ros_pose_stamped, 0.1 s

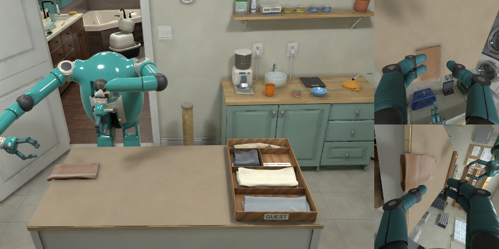R 555 -287 933, -7 94 -35, -24 32 92, 37, tips 0 -28 146, 12 27 147, -12 26 147. L 533 64 1021, 32 -7 -94, 95 -4 32, 37, tips 0 28 146, 12 -26 147, -12 -27 147. Base. Camera 2015 549 1878, -87 -3 -48, -2 100 -3
right_pose: {position: {x: 0.5553, y: -0.2865, z: 0.9332}, orientation: {x: -0.122, y: 0.811, z: 0.570, w: 0.040}}
right_gripper: {position: 0.0369}
right_thumb: {thumb_x: 0.0000, thumb_y: -0.0275, thumb_z: 0.1458}
right_index: {index_x: 0.0115, index_y: 0.0267, index_z: 0.1471}
right_middle: {middle_x: -0.0115, middle_y: 0.0262, middle_z: 0.1471}
left_pose: {position: {x: 0.5332, y: 0.0636, z: 1.0214}, orientation: {x: 0.715, y: 0.679, z: 0.093, w: 0.138}}
left_gripper: {position: 0.0371}
left_thumb: {thumb_x: 0.0000, thumb_y: 0.0276, thumb_z: 0.1455}
left_index: {index_x: 0.0115, index_y: -0.0264, index_z: 0.1468}
left_middle: {middle_x: -0.0115, middle_y: -0.0268, middle_z: 0.1466}
base: {forward: 0.0000, left: 0.0000, turn_left: 0.000}

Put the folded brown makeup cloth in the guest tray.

right_pose: {position: {x: 0.5587, y: -0.2885, z: 0.9353}, orientation: {x: -0.077, y: 0.795, z: 0.601, w: 0.027}}
right_gripper: {position: 0.0383}
right_thumb: {thumb_x: 0.0000, thumb_y: -0.0285, thumb_z: 0.1458}
right_index: {index_x: 0.0115, index_y: 0.0265, index_z: 0.1470}
right_middle: {middle_x: -0.0115, middle_y: 0.0268, middle_z: 0.1471}
left_pose: {position: {x: 0.5342, y: 0.0665, z: 1.0299}, orientation: {x: 0.716, y: 0.679, z: 0.091, w: 0.136}}
left_gripper: {position: 0.0388}
left_thumb: {thumb_x: 0.0000, thumb_y: 0.0277, thumb_z: 0.1455}
left_index: {index_x: 0.0115, index_y: -0.0265, index_z: 0.1468}
left_middle: {middle_x: -0.0115, middle_y: -0.0273, middle_z: 0.1465}
base: {forward: 0.0000, left: -0.0001, turn_left: 0.000}
